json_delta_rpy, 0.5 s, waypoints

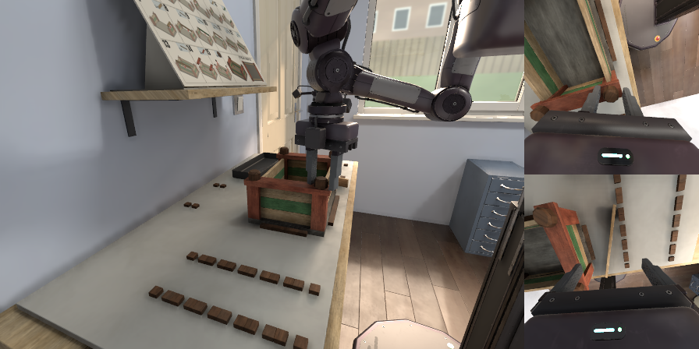R 436 -80 153, 0 0 -100, 0 -100 0, 110. L 355 231 136, 0 0 -100, -95 30 0, 40. Camera 251 702 323, 43 -83 -34, -89 -45 -3

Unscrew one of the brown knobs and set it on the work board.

{"right": {"position": {"x": 0.1, "y": -0.1, "z": 0.0}, "rotation": {"roll": 0.1, "pitch": -0.1, "yaw": 0.0}}, "left": {"position": {"x": -0.3, "y": -0.1, "z": 0.3}, "rotation": {"roll": -0.1, "pitch": 0.0, "yaw": 0.5}, "grip": 0.00}}
